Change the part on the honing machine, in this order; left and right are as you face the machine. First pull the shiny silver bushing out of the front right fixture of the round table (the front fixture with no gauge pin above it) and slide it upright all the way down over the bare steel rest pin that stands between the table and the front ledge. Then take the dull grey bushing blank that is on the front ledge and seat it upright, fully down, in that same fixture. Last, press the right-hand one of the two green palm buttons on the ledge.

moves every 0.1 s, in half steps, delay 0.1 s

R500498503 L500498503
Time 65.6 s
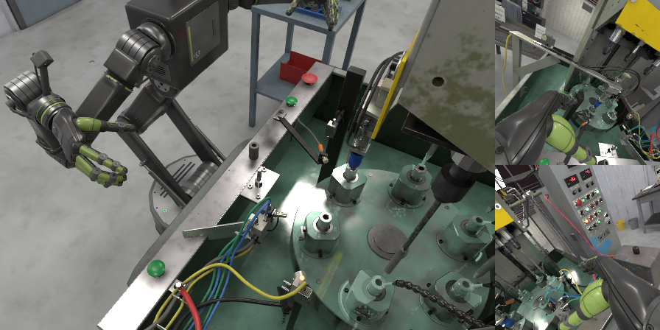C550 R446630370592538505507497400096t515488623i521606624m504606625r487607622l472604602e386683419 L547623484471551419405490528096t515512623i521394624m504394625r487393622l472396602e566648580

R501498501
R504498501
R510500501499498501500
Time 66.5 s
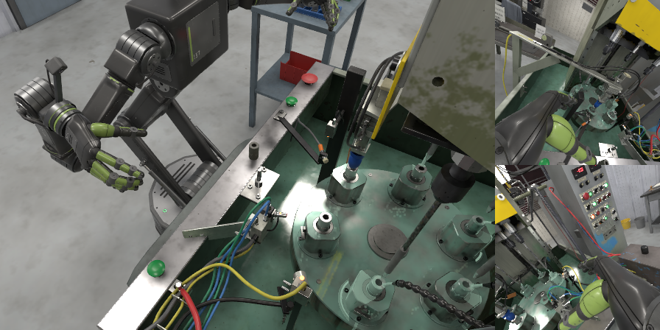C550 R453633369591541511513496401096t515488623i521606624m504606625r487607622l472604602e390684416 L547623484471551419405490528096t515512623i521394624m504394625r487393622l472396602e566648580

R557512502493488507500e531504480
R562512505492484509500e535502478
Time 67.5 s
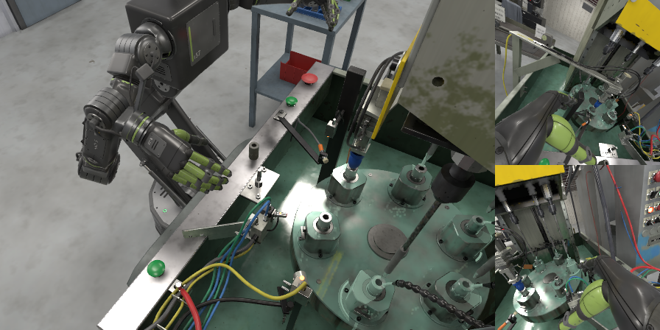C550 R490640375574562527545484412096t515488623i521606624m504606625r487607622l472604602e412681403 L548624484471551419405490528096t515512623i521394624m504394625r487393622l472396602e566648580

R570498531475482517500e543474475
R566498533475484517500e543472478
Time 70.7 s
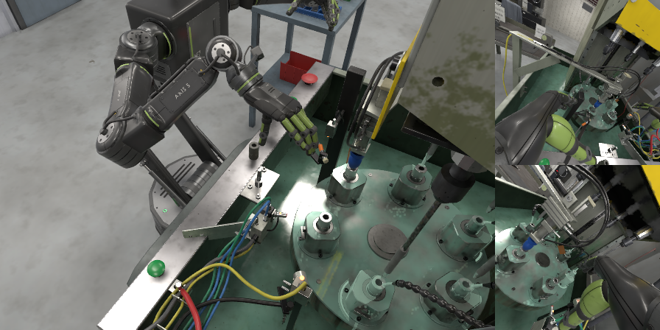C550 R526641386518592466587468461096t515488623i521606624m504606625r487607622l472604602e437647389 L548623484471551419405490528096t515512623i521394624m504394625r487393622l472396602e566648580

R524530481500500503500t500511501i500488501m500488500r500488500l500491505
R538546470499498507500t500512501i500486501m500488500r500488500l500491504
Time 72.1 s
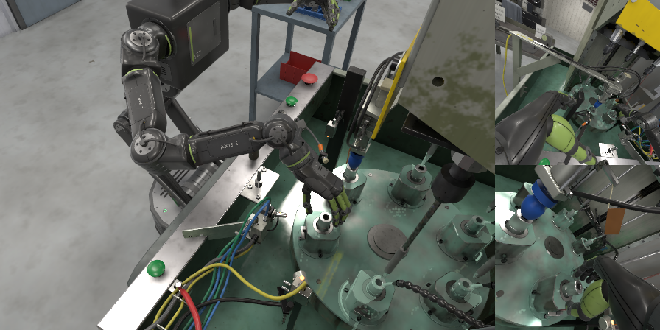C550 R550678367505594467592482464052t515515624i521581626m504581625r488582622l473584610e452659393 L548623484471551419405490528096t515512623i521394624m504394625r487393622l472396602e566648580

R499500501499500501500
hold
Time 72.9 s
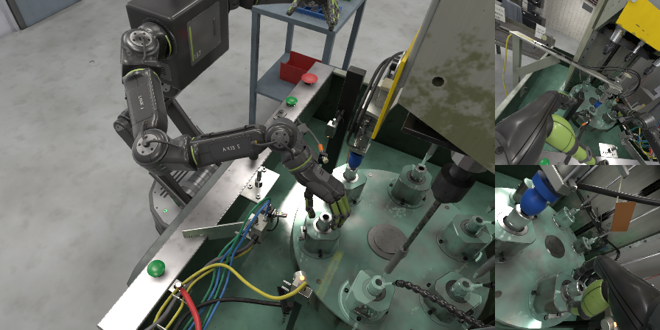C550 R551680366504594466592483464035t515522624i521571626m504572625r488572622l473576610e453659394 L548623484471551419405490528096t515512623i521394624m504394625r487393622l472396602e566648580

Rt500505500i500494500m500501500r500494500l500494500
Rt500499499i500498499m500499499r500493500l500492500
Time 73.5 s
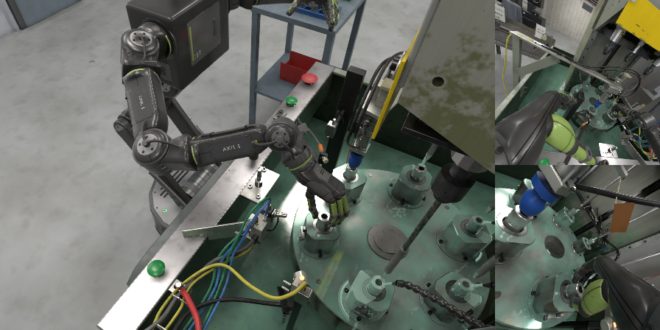C550 R551680366504594466592483464024t515528624i521564625m504567625r488560622l472563609e453659394 L548623484471551419405490528096t515512623i521394624m504394625r487393622l472396602e566648580

R489452512t501514496i500492498
R472454529500496500500t501516495i499491497m500495498
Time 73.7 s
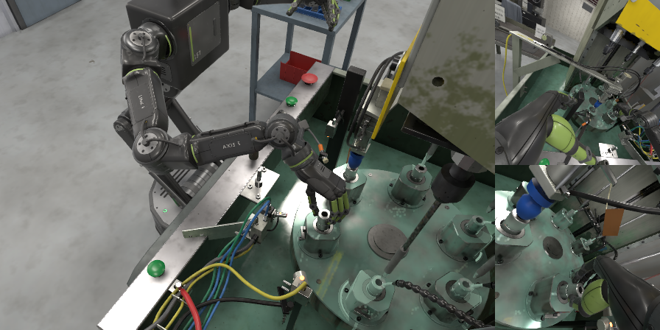C550 R551677366504594466592483464022t516528624i521563625m504567625r488560622l472562609e453657394 L548623484471551419405490528096t515512623i521394624m504394625r487393622l472396602e566648580

R453462546500492500500t501518495i499490497m501494498
R437474562501488499500e440494487
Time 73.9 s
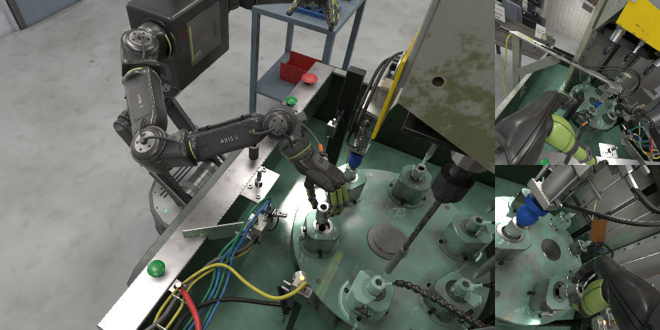C550 R549672367505594466592483465022t516529623i522563625m504567625r488560622l472562609e451656393 L548623484471551419405490528096t515512623i521394624m504394625r487393622l472396602e566648580

R429482573501486499500i499488497m501493498r500499500l500498500e433492488
R428490578500484500500t501518494m500492498e428494491
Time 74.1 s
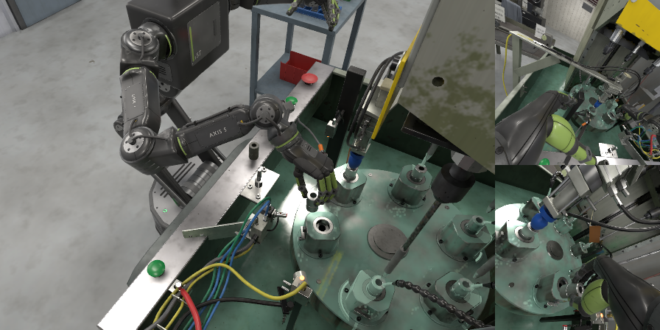C550 R542668375507594466593482469021t516530624i521563625m504567625r488560622l473562609e445655391 L548623484471551419405490528096t515512623i521394624m504394625r487393622l472396602e566648580

R431498578501482501500
R438504576501484501500
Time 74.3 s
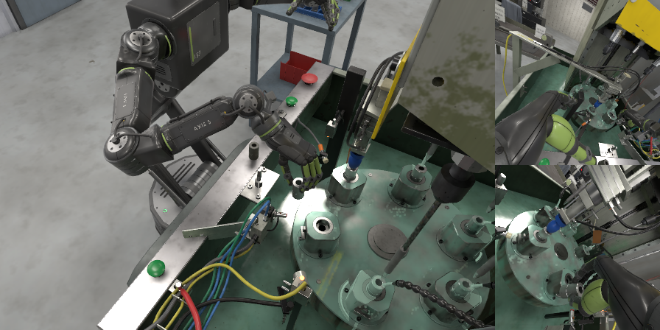C550 R534667383509594466595482475021t516530624i521563626m504567626r488559622l472561609e437655390 L547623484471551419405490528096t515512623i521394624m504394625r487393622l472396602e566648580

R446504570501486501500
R452504562501488501500
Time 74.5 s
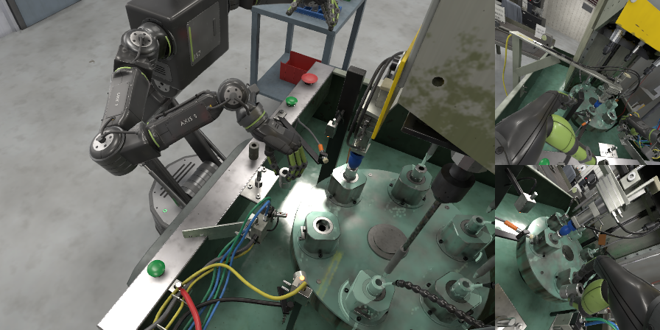C550 R528668389511594467596482480021t516529624i521563626m504566626r488559622l472560609e430654390 L547623484471551419405490528096t515512623i521394624m504394625r487393622l472396602e566648580

R457506553501490501500t501517495i500489496
R464504546
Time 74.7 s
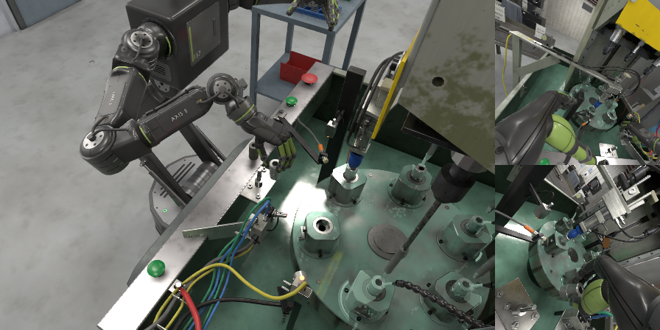C550 R522669397512594467597482485021t516530624i521563626m504566626r488559622l472560609e425653390 L548623484471551419405490528096t515512623i521394624m504394625r487393622l472396602e566648580

R471502539501496501500t500515496i500490497
R479500530500496500500i499491497m501493497
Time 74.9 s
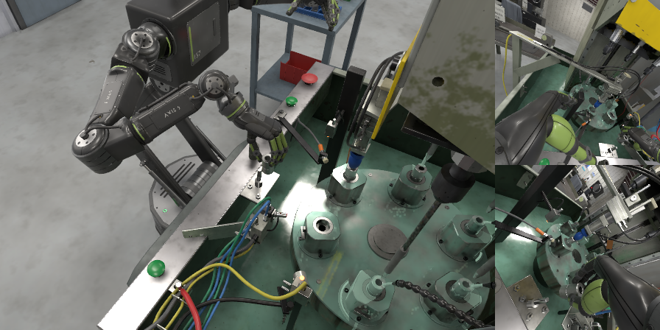C550 R518670402513594468598482488021t516529624i521563625m504566626r488559622l472560609e421653391 L548623484471551419405490528096t515512623i521394624m504394625r487393622l472396602e566648580

R485500521500496500500
R490500513
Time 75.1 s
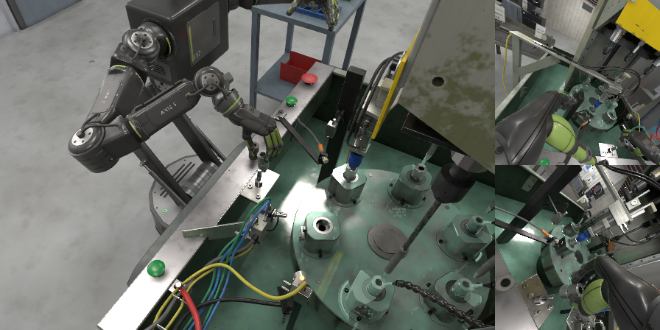C550 R515670405513594468598482489021t515529624i521562625m504566626r488559622l472560609e420652391 L548623484471551419405490528096t515512623i521394624m504394625r487393622l472396602e566648580

Rt501516495m500494498
hold
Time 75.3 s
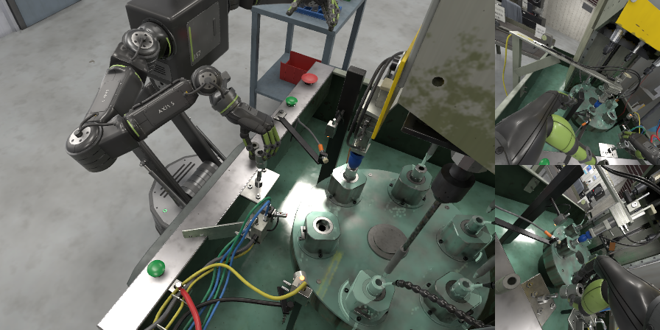C550 R514670406514594468598482490021t515528624i521562625m504566625r488559622l472560609e419652391 L548623484471551419405490528096t515512623i521394624m504394625r487393622l472396602e566648580

hold
hold
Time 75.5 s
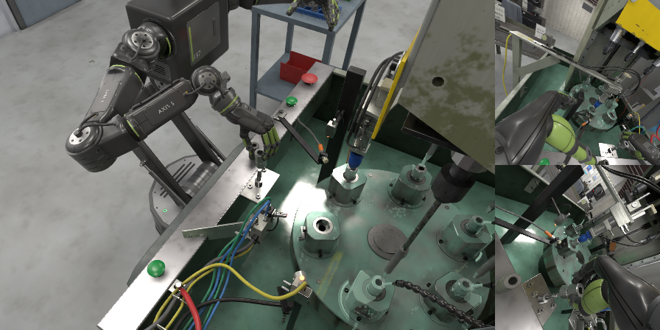C550 R514670406513594468598483490021t515529624i521562625m504566626r488559622l472560609e419652391 L548623484471551419405490528096t515512623i521394624m504394625r487393622l472396602e566648580

R499502507493500502500
R497510511486502506500
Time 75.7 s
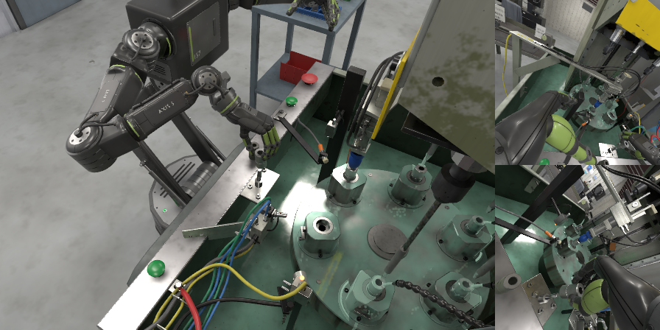C550 R514670406513594468598483490021t515529624i521562625m504566626r488559622l472560609e419652391 L548623484471551419405490528096t515512623i521394624m504394625r487393622l472396602e566648580

R496514513483502506500
R497512511483502506500
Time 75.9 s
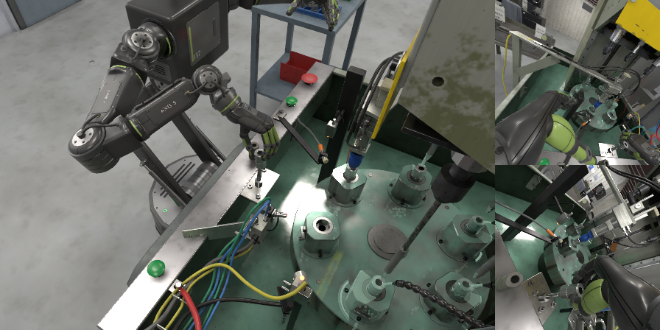C550 R514672407511592464598484490021t515529624i521562625m504566626r488559622l472560609e421653391 L547623484471551419405490528096t515512623i521394624m504394625r487393622l472396602e566648580

R497512509
R497512503
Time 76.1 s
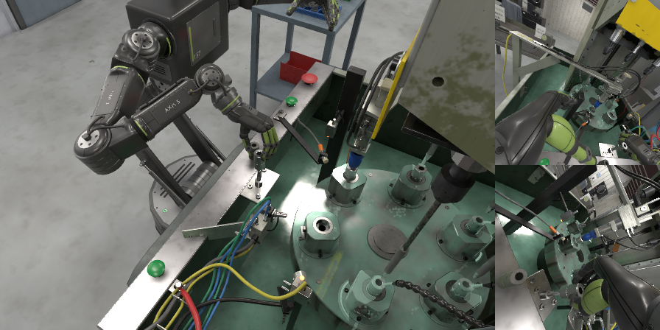C550 R514674408509590458598486491021t515529624i521562625m504566626r488559622l472560609e423654391 L548623484471551419405490528096t515512623i521394624m504394625r487393622l472396602e566648580

R497510500
R500506500
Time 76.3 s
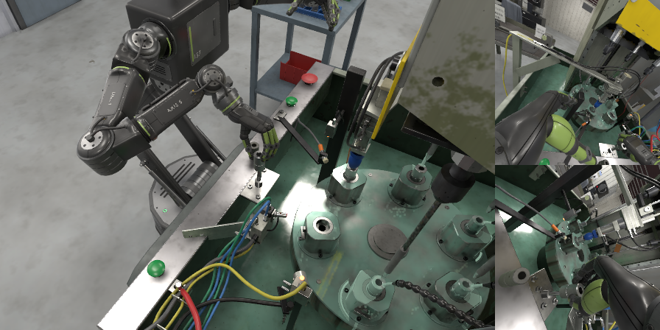C550 R514675408509590457599486490021t515529624i521562625m504566626r488559622l472560609e423655391 L548623484471551419405490528096t515512623i521394624m504394625r487393622l472396602e566648580

R501502499
R501500499
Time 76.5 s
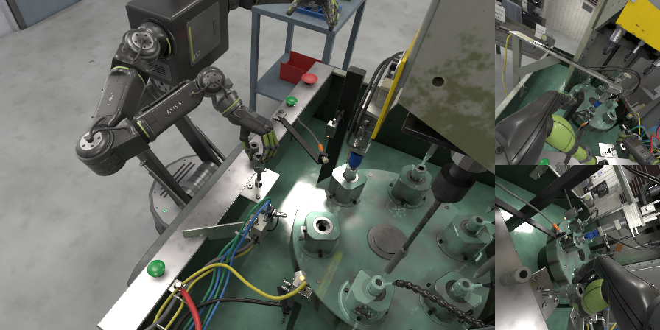C550 R514676408509590457599486490021t515529624i521562625m504566626r488559622l472560609e423655391 L547623484471551419405490528096t515512623i521394624m504394625r487393622l472396602e566648580

R500502500501500501500
R500504500503500503500
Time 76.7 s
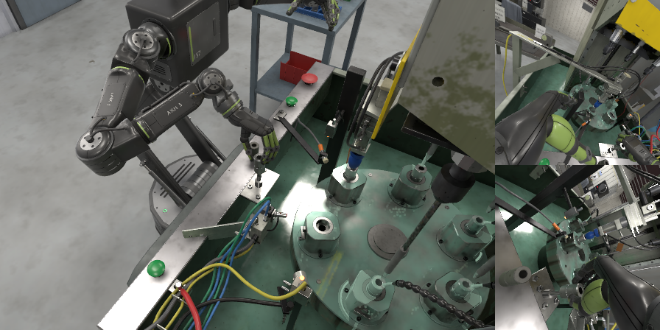C550 R514677407509590457599486490021t515529624i521562625m504566626r488559622l472560609e423656391 L548623484471551419405490528096t515512623i521394624m504394625r487393622l472396602e566648580

hold
R499498501
